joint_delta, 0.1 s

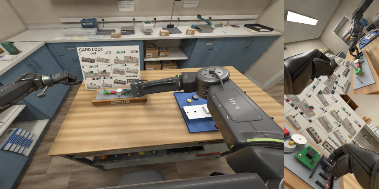R joints 87 16 -110 90 29 -64 99, 615 4 68, 28 2 -96, 96 2 28, 10, tips 12 28 104, 20 51 105, 5 51 105, -9 36 47, -18 35 43. L joints 79 59 -93 57 -3 68 76, 597 321 170, 29 -62 -73, -24 69 -68, 0, tips 29 -54 85, 17 -35 54, 4 -34 54, -8 -32 49, -19 -32 46. Torso joints 781. Base. Head -5 48. Camera 133 -5 550, 66 -6 -75, -9 -100 0

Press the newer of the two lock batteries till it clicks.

R499499500499499501500504t500498500i500503500m500502500r500500500l500500500 L500499500499500501500500t500499500i500500500m500500500r500500501l500501500 B500500500
